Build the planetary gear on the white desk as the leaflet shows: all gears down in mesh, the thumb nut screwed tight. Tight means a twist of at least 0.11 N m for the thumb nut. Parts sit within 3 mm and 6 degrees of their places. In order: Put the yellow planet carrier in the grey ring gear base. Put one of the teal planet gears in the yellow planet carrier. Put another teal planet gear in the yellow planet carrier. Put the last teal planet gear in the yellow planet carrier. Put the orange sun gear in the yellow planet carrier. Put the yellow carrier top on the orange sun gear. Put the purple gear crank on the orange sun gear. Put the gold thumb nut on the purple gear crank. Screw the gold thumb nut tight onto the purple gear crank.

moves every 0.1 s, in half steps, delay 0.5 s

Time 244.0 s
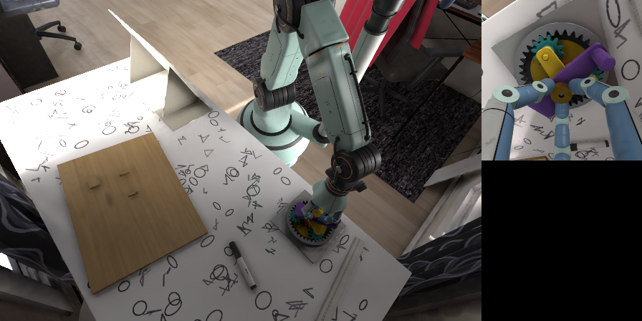C552 R573664333500600500470500405020t500482646i515509646m485509646e541553398

R500500500500580500500
R500500500500580500500
R500500500500580500500
R500500500500578500500
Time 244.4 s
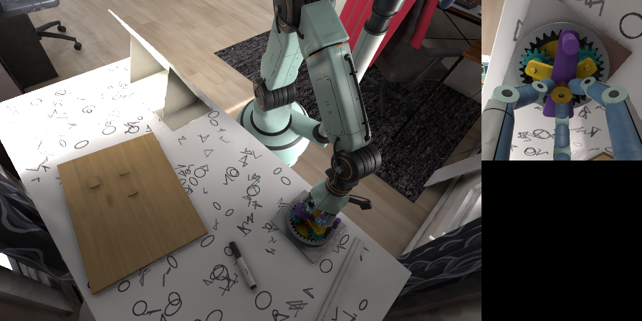C552 R573664333500600500421500439020t500482646i515509646m485509646e541553398

R500500500500578500500
R500500500500580500500
R500500500500568500500
R500500500500536500500
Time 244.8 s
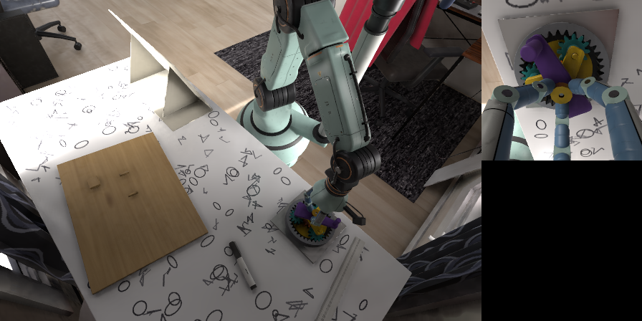C552 R573664333500600501400500494020t500482646i515509646m485509646e541553397

hold
hold
R500500500500500500500t500509496i490494495m509493495
Rt500504498i496497498m504497498
